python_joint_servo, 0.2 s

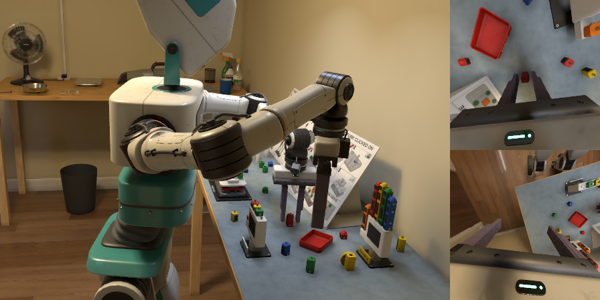R joints 119 55 -97 102 -70 103 -121, 430 -281 1117, 0 0 -100, 19 98 0, 128. L joints 79 38 -90 106 -100 86 -20, 429 144 880, 0 -1 -100, -100 -2 0, 36. Torso joints 389. Base. Camera 242 -1217 1553, -2 95 -32, 100 4 5
right.servo_j([2.073, 0.963, -1.699, 1.780, -1.229, 1.790, -2.115])
right.gripper.move(0.128)
left.servo_j([1.374, 0.666, -1.569, 1.854, -1.749, 1.493, -0.353])
left.gripper.move(0.036)
torso.move(0.389)
base.move(0.000, 0.000, 0.000)

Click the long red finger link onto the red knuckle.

left.gripper.move(0.000)
